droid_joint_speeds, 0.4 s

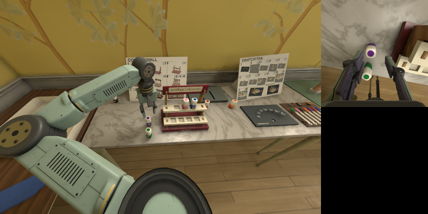R joints -76 99 75 120 74 98 112, 614 102 117, 0 -1 -100, 37 -93 1, 46. Torso joints 617. Base. Camera 237 7 548, 70 6 -72, 9 -100 0

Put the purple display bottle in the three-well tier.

[-0.07, -0.04, 0.05, 0.02, 0.07, -0.02, 0.04, 0.62, 0.000, 0.000, 0.000, 0.000]
